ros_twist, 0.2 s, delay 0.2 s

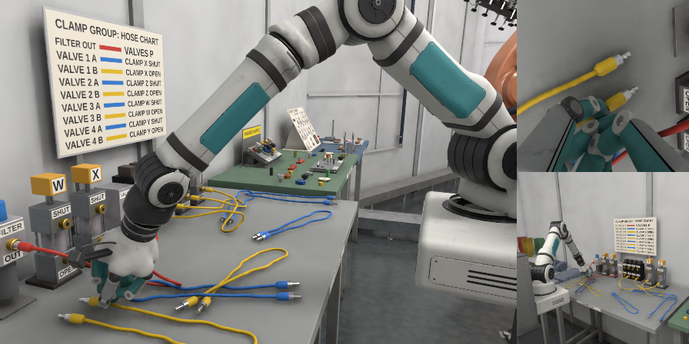R 653 353 28, 46 7 -88, 41 -90 14, 13, tips 0 -7 145, -20 7 93, 15 21 146, -7 8 147, 12 4 124. Base. Camera 159 806 393, 40 -89 -22, -91 -41 1

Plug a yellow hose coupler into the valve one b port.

twist: {linear: {x: 0.003, y: -0.002, z: -0.014}, angular: {x: 0.00, y: 0.00, z: 0.00}}
gripper: {position: 0.000}
thumb: {thumb_x: 0.000, thumb_y: 0.000, thumb_z: 0.000}
index: {index_x: 0.000, index_y: 0.000, index_z: 0.000}
middle: {middle_x: 0.000, middle_y: 0.000, middle_z: 0.000}
ring: {ring_x: 0.000, ring_y: 0.000, ring_z: 0.000}
little: {little_x: 0.000, little_y: 0.000, little_z: 0.000}
cmd_vel: {linear: {x: 0.000, y: 0.000}, angular: {z: 0.00}}
